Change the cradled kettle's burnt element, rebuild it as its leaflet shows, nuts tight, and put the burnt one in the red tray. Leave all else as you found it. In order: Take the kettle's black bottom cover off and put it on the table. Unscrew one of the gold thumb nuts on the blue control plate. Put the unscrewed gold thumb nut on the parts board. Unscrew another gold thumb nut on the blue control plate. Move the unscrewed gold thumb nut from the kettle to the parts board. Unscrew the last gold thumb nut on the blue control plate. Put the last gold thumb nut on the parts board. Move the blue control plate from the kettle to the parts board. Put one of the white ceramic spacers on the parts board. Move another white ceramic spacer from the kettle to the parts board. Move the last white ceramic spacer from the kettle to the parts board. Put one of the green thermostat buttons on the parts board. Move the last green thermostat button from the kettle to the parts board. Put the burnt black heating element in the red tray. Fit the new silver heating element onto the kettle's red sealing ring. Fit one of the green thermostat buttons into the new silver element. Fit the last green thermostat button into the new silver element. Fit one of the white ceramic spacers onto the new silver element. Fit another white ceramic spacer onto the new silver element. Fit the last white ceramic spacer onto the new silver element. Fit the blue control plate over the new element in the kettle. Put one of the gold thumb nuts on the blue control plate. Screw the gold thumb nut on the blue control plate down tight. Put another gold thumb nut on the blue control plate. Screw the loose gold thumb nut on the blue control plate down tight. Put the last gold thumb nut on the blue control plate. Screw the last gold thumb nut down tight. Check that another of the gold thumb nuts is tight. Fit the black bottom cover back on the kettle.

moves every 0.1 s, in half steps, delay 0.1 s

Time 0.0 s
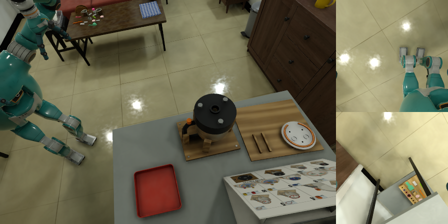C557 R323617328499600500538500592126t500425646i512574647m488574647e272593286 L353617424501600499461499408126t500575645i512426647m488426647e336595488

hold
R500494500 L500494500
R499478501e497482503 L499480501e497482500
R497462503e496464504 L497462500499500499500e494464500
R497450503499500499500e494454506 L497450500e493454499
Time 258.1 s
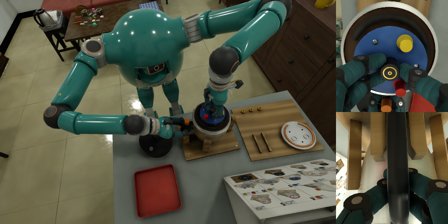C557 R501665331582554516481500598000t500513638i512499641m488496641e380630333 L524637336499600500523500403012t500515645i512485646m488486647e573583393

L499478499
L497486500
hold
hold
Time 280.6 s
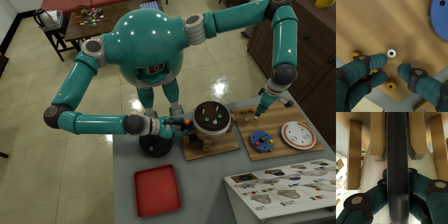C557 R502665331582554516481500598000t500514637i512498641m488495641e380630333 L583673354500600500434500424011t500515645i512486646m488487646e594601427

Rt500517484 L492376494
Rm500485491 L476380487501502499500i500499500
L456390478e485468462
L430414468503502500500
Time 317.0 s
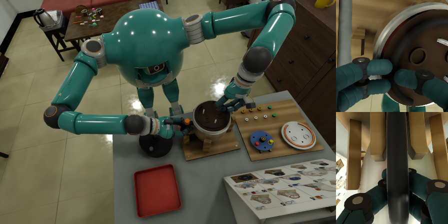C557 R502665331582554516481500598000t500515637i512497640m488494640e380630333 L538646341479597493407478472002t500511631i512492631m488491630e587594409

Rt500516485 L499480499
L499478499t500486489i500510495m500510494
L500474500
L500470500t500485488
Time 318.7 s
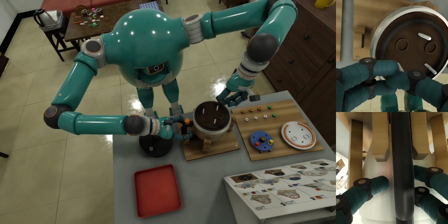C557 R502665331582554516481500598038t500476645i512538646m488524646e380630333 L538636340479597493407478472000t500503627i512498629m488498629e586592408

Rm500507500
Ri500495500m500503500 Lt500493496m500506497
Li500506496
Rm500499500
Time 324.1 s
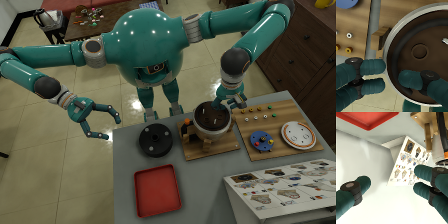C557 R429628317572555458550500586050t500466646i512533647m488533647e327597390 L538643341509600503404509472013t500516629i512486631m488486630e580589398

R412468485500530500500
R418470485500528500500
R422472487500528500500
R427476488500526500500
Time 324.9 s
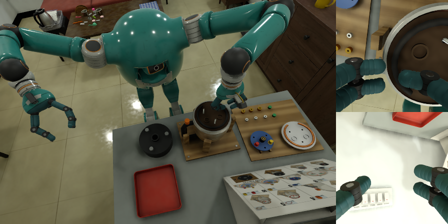C557 R398617312553554435578500563050t500466646i512533647m488533647e326593411 L538643341509600503404509472013t500516629i512486631m488486630e580589398

R501502499
L500504500
L500518500
R500500500 L499532501
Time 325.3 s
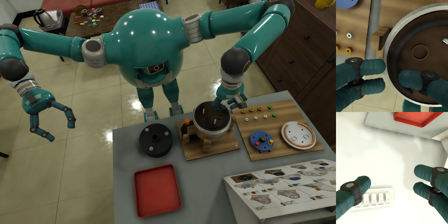C557 R398617312553554435578500563050t500466646i512533647m488533647e326593411 L538643341509600503404509472013t500516629i512486631m488486630e580589398

L500538500
L499534499
L500522500499500501500
L500512500
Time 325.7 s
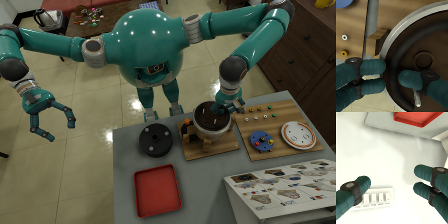C557 R399617312553554435578500563050t500466646i512533647m488533647e326593411 L538650341509600502404509472012t500515629i512486630m488486630e581592398

L500510500500502503500
Lt500496501i500503501m500503501
L500510500t500495501m500504501
Li500504501
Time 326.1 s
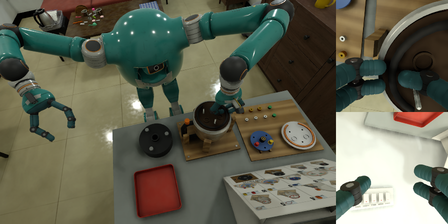C557 R398617312553554435578500563050t500466646i512533647m488533647e326593411 L538650341507600502404508473011t500514629i512486629m488486629e581592398

Lt500501500i500503501m500504501
Li500504501m500504501
Li500503501m500499501
Li500503502
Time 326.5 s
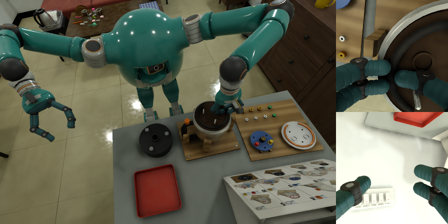C557 R398617312553554435578500563050t500466646i512533647m488533647e326593411 L538650341507600502404508473004t500512629i512492629m488491629e581592398

Li500498502m500498502
Lt500492496i500505498m500505498
Lt500484490i500511494m500512494
Lt500479484i500517489m500517490
hold
L500506500t500479484m500518490
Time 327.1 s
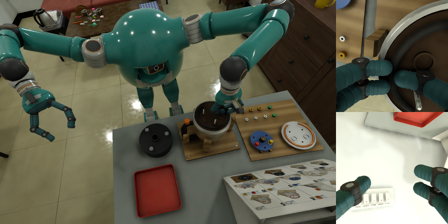C557 R398617312553554435578500563050t500466646i512533647m488533647e326593411 L538651341507600502404508473002t500511629i512492629m488491629e581592398

L500504500
L500500500i500518489
L500500500499498504500m500518489
L500498500497498511500
L503496500496500516500
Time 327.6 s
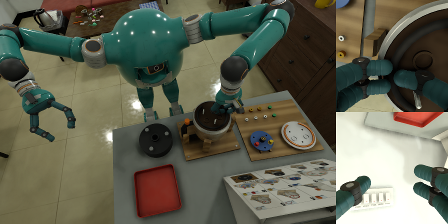C557 R398617312553554435578500563050t500466646i512533647m488533647e326593411 L538650341505600501404506472002t500511629i512492630m488491630e582592398

L503494500496500518500
L500494500494500520500
L500494500493500518500
L500496500494500517500e511500526
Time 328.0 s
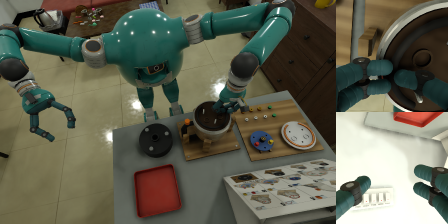C557 R399617312553554435578500563050t500466646i512533647m488533647e326593411 L538649341492600498404492473002t500511630i512493630m488492630e585594403

L500498500497498511500t500479481
L501498499
hold
hold
hold
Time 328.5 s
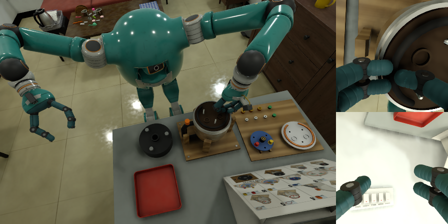C557 R398617312553554435578500563050t500466646i512533647m488533647e326593411 L538649341486599496405485472002t500511630i512493630m488492630e586594407

L500498500499500504500
L500496500497500508500
L500496500496500513500
L501498499496500513500
hold
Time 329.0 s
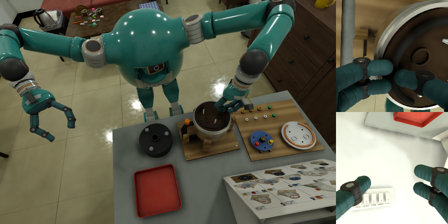C557 R399617312553554435578500563050t500466646i512533647m488533647e326593411 L538648341481598494406480473002t500511630i512493630m488492630e587595409

L500498500
hold
hold
L500498500500498506500
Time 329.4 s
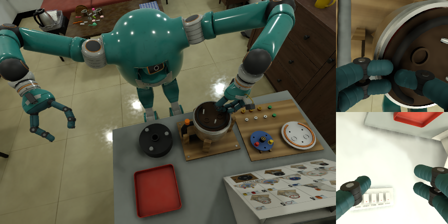C557 R399617311553554435578500563050t500466646i512533647m488533647e326593411 L538648341478597493406477473002t500511630i512493630m488492630e588595410

L500498500498498510500
L500498500496500513500
L500498500496500513500
Lt500478479i500516489
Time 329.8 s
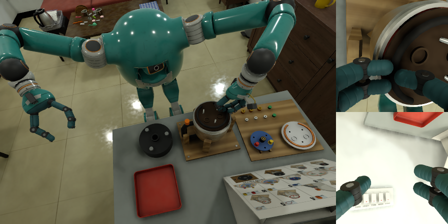C557 R399617312553554435578500563050t500466646i512533647m488533647e326593411 L538648341471595491408470474002t500511630i512493630m488492630e589596412

hold
hold
L500496500
L500494500500500503500
L500490500
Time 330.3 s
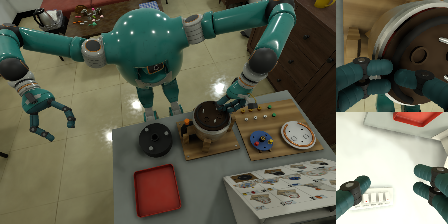C557 R399617312553554435578500563050t500466646i512533647m488533647e326593411 L538648341470595491409468474002t500511630i512493630m488492630e589596413

L500488500499500504500
L500486500
L500486500
L500482500
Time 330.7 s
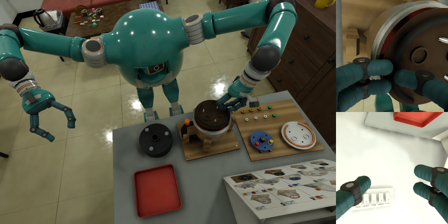C557 R399617312553554435578500563050t500466646i512533647m488533647e326593411 L538645341468594490409466474002t500511630i512493630m488492630e590596414

L500482500
L501482499
L501482499
L500478500499498501500
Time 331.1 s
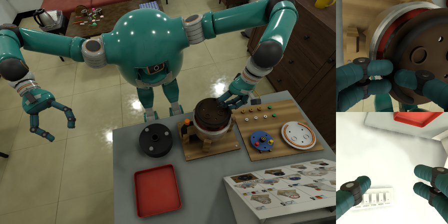C557 R398617312553554435578500563050t500466646i512533647m488533647e326593411 L538641341468594490410466474001t500511630i512493630m488492630e589595414

L499478501
L501478501
L500482500
L500488500i500516491
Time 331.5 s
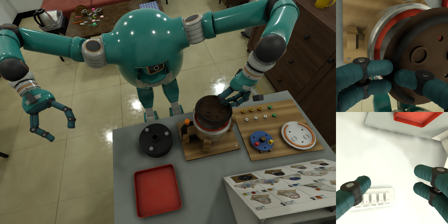C557 R399617312553554435578500563050t500466646i512533647m488533647e326593411 L538637341467594490410466474001t500511630i512493630m488492630e589594414

L500496500
hold
hold
L483500486500494500500
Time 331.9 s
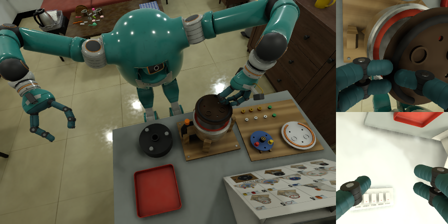C557 R399617312553554435578500563050t500466646i512533647m488533647e326593411 L538636341467594490410466474001t500511630i512493630m488492630e589594414

L462500470500488500500
L448498458500486500500e476484453
L440498453499486501500
L438498451499486501500
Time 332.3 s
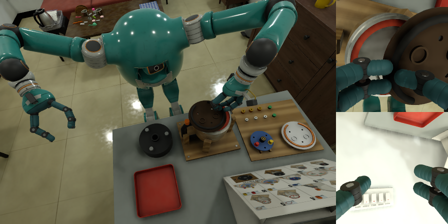C557 R398618311553554435578500563050t500466646i512533647m488533647e326593411 L528636333468594487413466465001t500511630i512493630m488492630e584592404

L437500450500484500500
L437500450500484500500
L437500450500486500500
L437498450499486501500e454486447
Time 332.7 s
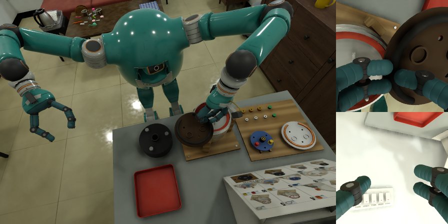C557 R398617311553554435578500563050t500466646i512533647m488533647e326593411 L514636322470594484417466455001t500511630i512493630m488492630e576590391

L437498450499484501500e450482451
L437500450499484501500
L437500450500486500500
L437498450497486500500
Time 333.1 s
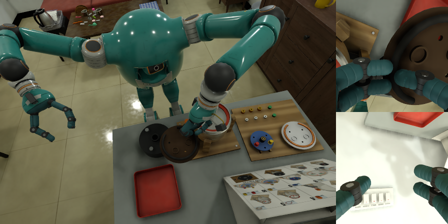C557 R399617312553554435578500563050t500466646i512533647m488533647e326593411 L500636310472594481423466446001t500511630i512493630m488492630e564587379

L437498450497484500500t500478478m500516489
L437498450499484501500
L437498450500486500500
L437500450500486500500
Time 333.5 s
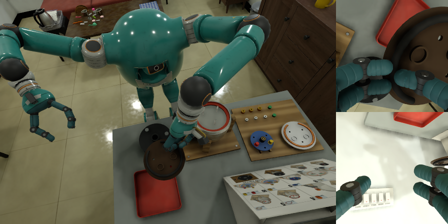C557 R399617312553554435578500563050t500466646i512533647m488533647e326593411 L488636300474594478429466438001t500511630i512493630m488492630e553587372

L437502450497484500500
L441516451497484500500
L448532458499486501500
L462554470499486501500
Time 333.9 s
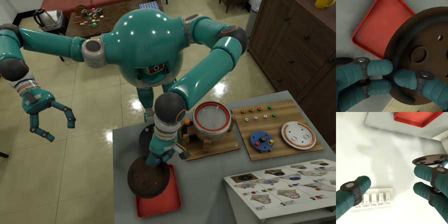C557 R398617312553554435578500563050t500466646i512533647m488533647e326593411 L474640289477594476437467430001t500511630i512492630m488492630e533590362

L476568481497484500500e473520484
L489578491500484500500
L496578499499486501500
L499580501499488501500
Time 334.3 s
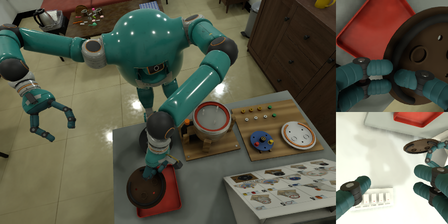C557 R398617312553554435578500563050t500466646i512533647m488533647e326593411 L471654286480594474444467424001t500511630i512492630m488492630e530594359

L501580501500490500500
L500580500
L500578500
L501566501
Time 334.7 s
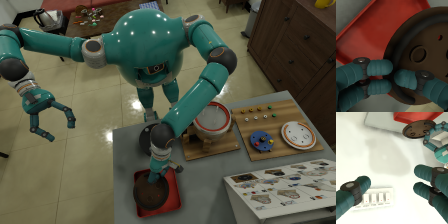C557 R398617311553554435578500563050t500466646i512533647m488533647e326593411 L471672286481594473449467421001t500511630i512492630m488492630e530602357

L500550503
L500528500
hold
L500498500
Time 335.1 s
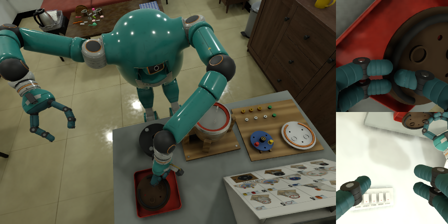C557 R398617311553554435578500563050t500466646i512533647m488533647e326593411 L470681286481594473449467421001t500511630i512492630m488492630e530608356

hold
L500502500
L501518501499500499500
L503536503499502499500
L503544503t500478477m500516490
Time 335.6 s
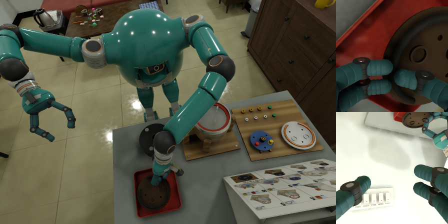C557 R398617312553554435578500563050t500466646i512533647m488533647e326593411 L471684286482594472448467421001t500511630i512492630m488492630e530608356

L501544501
L500528500503500497500
L500514500507500493500
L499506499509500494500
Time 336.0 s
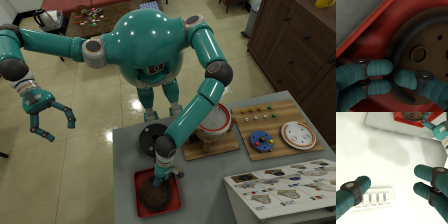C557 R399617311553554435578500563050t500466646i512533647m488533647e326593411 L471692286483595474447469421001t500511630i512492630m488492630e529613355

L499506499509500494500
L501504499507500493500
L500504500509500494500
L500506500509500494500
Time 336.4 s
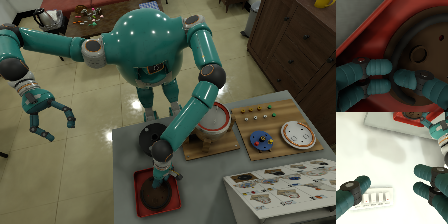C557 R398617312553554435578500563050t500466646i512533647m488533647e326593411 L471693286488598481446478419001t500511630i512492631m488492630e523616354

L497506500509500494500
hold
hold
L501504501501500499500
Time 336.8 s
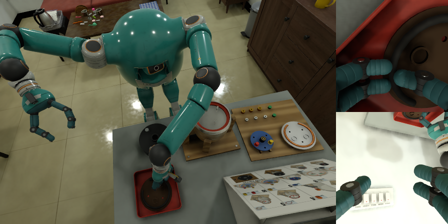C557 R398617312553554435578500563050t500466646i512533647m488533647e326593411 L471693286491598485445482418002t500511630i512492631m488492630e519617354

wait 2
Lt500482484i500513493m500513492
Lt500493495i500505498m500505498
Lt500501500i500499500m500499500
Lt500502500i500498500m500498500
Lt500504500i500496500m500496500
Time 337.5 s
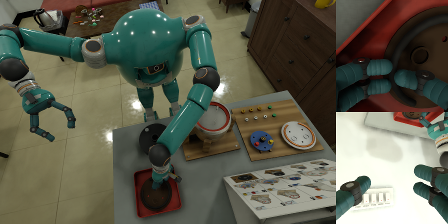C557 R398617312553554435578500563050t500466646i512533647m488533647e326593411 L471693286491599486445483418002t500511630i512492631m488492631e519618354

L500504500t500505500i500495500m500495500
Li500495500m500497500
Lm500498500
Li500496501
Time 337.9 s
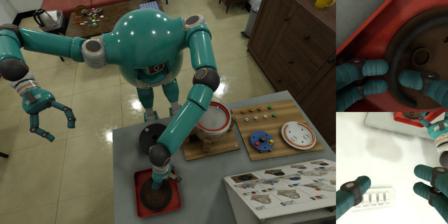C557 R398617312553554435578500563050t500466646i512533647m488533647e326593411 L471694286491599486445483418012t500516630i512486630m488488630e519618354

Lm500498501
hold
Li500498502m500498501
hold
Lm500498501
L500496500
L500490500i500499502
L500480500
L500472500t500499500i500502499m500501500
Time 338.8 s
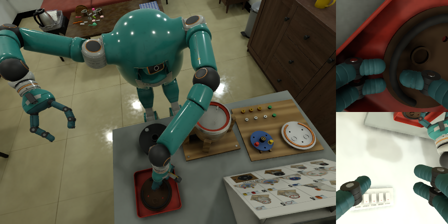C557 R398617311553554435578500563050t500466646i512533647m488533647e326593411 L471692286491599486445483418014t500517630i512485632m488486631e519617354

L500462500t500498500
L501450499t500503500i500497499m500496500
L501432499t500512501i500487500m500487500
L499414499t500519502i500481501m500481501e496450507
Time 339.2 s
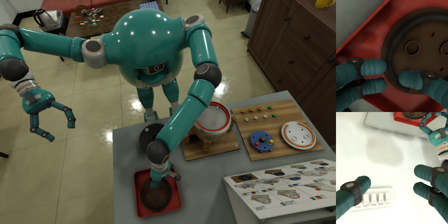C557 R398617312553554435578500563050t500466646i512533647m488533647e326593411 L471685286491599486445483418013t500516630i512486631m488486631e520613354

L499396499
L500386500t500508500
L500384500
L500386500
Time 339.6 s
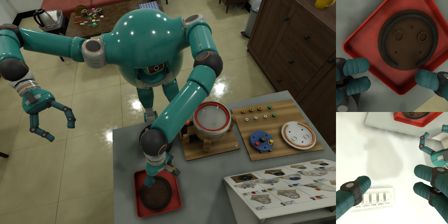C557 R398617312553554435578500563050t500466646i512533647m488533647e326593411 L471663286491599485445483418048t500534631i512468632m488469632e519601356

L499394499
L499404499
L500426500
L500450500
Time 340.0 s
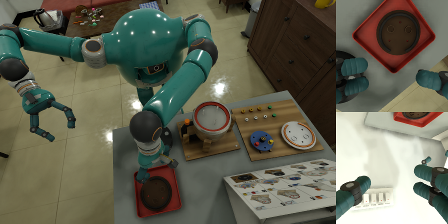C557 R398617312553554435578500563050t500466646i512533647m488533647e326593411 L471640286491599486445483418049t500534631i512467632m488468632e514592359

L500474500
hold
hold
hold
B502502500
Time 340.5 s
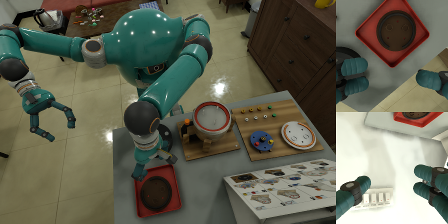C557 R399617312553554435578500563050t500466646i512533647m488533647e326593411 L471633287491599486445483418049t500534631i512467632m488468632e510591360

B509509500
B517517500
B523524500
B525526501
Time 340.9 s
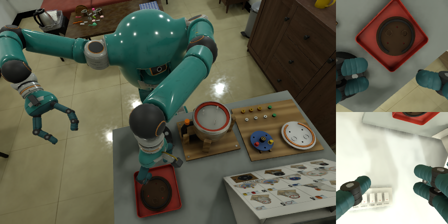C557 R404617308553554435578500563050t500466646i512533647m488533647e330593408 L476633283491599486445483418049t500534631i512467632m488468632e515590357

B522523501
B515515500
B507506499
hold
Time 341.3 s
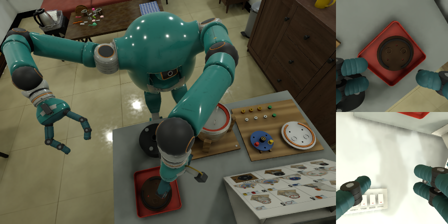C557 R415617301553555435578500563050t500466646i512533647m488533647e341593401 L488633276491599486445483418049t500534631i512467632m488468632e526591350

hold
hold
hold
hold
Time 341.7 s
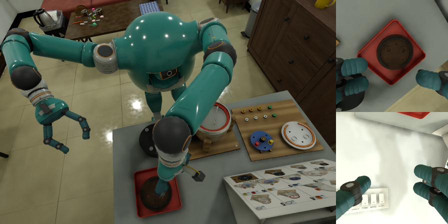C557 R414617301553554435578500563050t500466646i512533647m488533647e341593401 L487633276491599486445483418049t500534631i512467632m488468632e526591349

hold
hold
L514500520501516499500
L528500540504532496500
L543498561506538497500
